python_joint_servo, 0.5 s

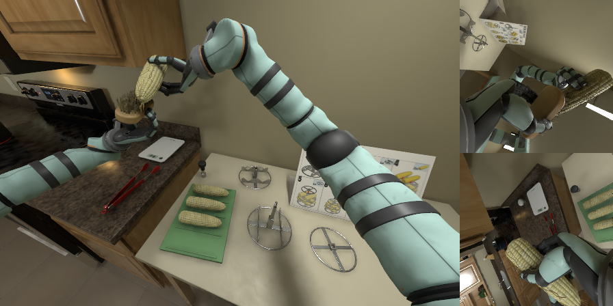R joints 93 23 -33 73 -115 74 -48, 549 139 1378, 10 98 19, 33 15 -93, 33, tips 15 15 104, 18 61 105, 5 61 104. L joints 66 65 -60 86 1 91 -140, 480 172 1314, -21 -33 92, 11 93 36, 37, tips 12 -12 104, 17 -62 105, 4 -63 105. Torso joints 301. Base. Camera 123 -7 1445, 80 -7 -60, -8 -100 1
right.servo_j([1.629, 0.407, -0.573, 1.270, -2.008, 1.294, -0.831])
right.gripper.move(0.033)
right.move_thumb(0.015, 0.015, 0.104)
right.move_index(0.018, 0.061, 0.105)
right.move_middle(0.005, 0.061, 0.104)
left.servo_j([1.155, 1.134, -1.047, 1.496, 0.023, 1.590, -2.440])
left.gripper.move(0.037)
left.move_thumb(0.012, -0.012, 0.104)
left.move_index(0.017, -0.062, 0.105)
left.move_middle(0.004, -0.063, 0.105)
torso.move(0.301)
base.move(0.000, 0.000, 0.000)

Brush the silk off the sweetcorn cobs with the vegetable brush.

right.servo_j([1.628, 0.406, -0.574, 1.270, -2.012, 1.288, -0.830])
right.gripper.move(0.019)
right.move_thumb(0.016, 0.055, 0.087)
right.move_index(0.017, 0.033, 0.094)
right.move_middle(0.004, 0.046, 0.098)
left.servo_j([1.079, 1.039, -0.988, 1.546, 0.164, 1.496, -2.528])
left.gripper.move(0.023)
left.move_thumb(0.015, -0.043, 0.095)
left.move_index(0.017, -0.042, 0.100)
left.move_middle(0.003, -0.053, 0.102)
